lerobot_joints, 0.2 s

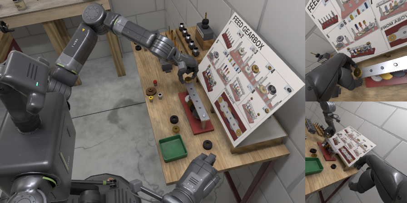R joints 88 70 -60 118 -91 42 -173, 518 -189 166, 37 34 -86, 64 58 50, 51, tips 15 14 124, 23 79 126, 6 79 125, -10 40 66, -21 39 59. L joints 138 42 -125 99 81 -68 76, 589 251 108, 0 0 -100, -94 -34 0, 22, tips 15 -21 124, 15 -73 126, 6 -43 74, -10 -40 65, -22 -39 59. Torso joints 183. Base. Camera 404 -448 782, 2 67 -74, 98 -14 -10
{"right_j1.pos": 88.5, "right_j2.pos": 70.3, "right_j3.pos": -59.7, "right_j4.pos": 118.2, "right_j5.pos": -90.8, "right_j6.pos": 42.4, "right_j7.pos": -172.5, "right_grip.pos": 53, "right_thumb_x.pos": 15.1, "right_thumb_y.pos": 13.8, "right_thumb_z.pos": 124.3, "right_index_x.pos": 23.4, "right_index_y.pos": 79.4, "right_index_z.pos": 125.8, "right_middle_x.pos": 6.4, "right_middle_y.pos": 79.2, "right_middle_z.pos": 125.4, "right_ring_x.pos": -9.7, "right_ring_y.pos": 40.0, "right_ring_z.pos": 65.9, "right_little_x.pos": -21.2, "right_little_y.pos": 39.3, "right_little_z.pos": 59.4, "left_j1.pos": 138.3, "left_j2.pos": 42.2, "left_j3.pos": -124.7, "left_j4.pos": 98.6, "left_j5.pos": 80.8, "left_j6.pos": -67.6, "left_j7.pos": 75.7, "left_grip.pos": 23, "left_thumb_x.pos": 15.2, "left_thumb_y.pos": -21.2, "left_thumb_z.pos": 124.1, "left_index_x.pos": 15.1, "left_index_y.pos": -72.9, "left_index_z.pos": 125.6, "left_middle_x.pos": 6.4, "left_middle_y.pos": -43.2, "left_middle_z.pos": 74.0, "left_ring_x.pos": -9.8, "left_ring_y.pos": -40.4, "left_ring_z.pos": 65.4, "left_little_x.pos": -21.5, "left_little_y.pos": -39.4, "left_little_z.pos": 59.5, "t1.pos": 183.4, "forward.pos": 0.0, "left.pos": 0.0, "turn_left.pos": 0.0}

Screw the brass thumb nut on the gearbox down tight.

{"right_j1.pos": 88.4, "right_j2.pos": 70.4, "right_j3.pos": -59.7, "right_j4.pos": 118.2, "right_j5.pos": -90.8, "right_j6.pos": 42.3, "right_j7.pos": -172.6, "right_grip.pos": 53, "right_thumb_x.pos": 15.2, "right_thumb_y.pos": 14.5, "right_thumb_z.pos": 124.3, "right_index_x.pos": 23.4, "right_index_y.pos": 80.0, "right_index_z.pos": 125.0, "right_middle_x.pos": 6.4, "right_middle_y.pos": 78.4, "right_middle_z.pos": 125.3, "right_ring_x.pos": -9.8, "right_ring_y.pos": 39.9, "right_ring_z.pos": 65.8, "right_little_x.pos": -20.9, "right_little_y.pos": 39.1, "right_little_z.pos": 58.9, "left_j1.pos": 135.6, "left_j2.pos": 34.7, "left_j3.pos": -123.0, "left_j4.pos": 93.4, "left_j5.pos": 81.6, "left_j6.pos": -82.6, "left_j7.pos": 98.0, "left_grip.pos": 23, "left_thumb_x.pos": 15.5, "left_thumb_y.pos": -21.4, "left_thumb_z.pos": 124.1, "left_index_x.pos": 15.0, "left_index_y.pos": -72.6, "left_index_z.pos": 125.6, "left_middle_x.pos": 6.3, "left_middle_y.pos": -43.6, "left_middle_z.pos": 73.7, "left_ring_x.pos": -9.9, "left_ring_y.pos": -40.0, "left_ring_z.pos": 65.7, "left_little_x.pos": -21.5, "left_little_y.pos": -39.5, "left_little_z.pos": 59.3, "t1.pos": 183.3, "forward.pos": -0.1, "left.pos": 0.0, "turn_left.pos": 0.0}
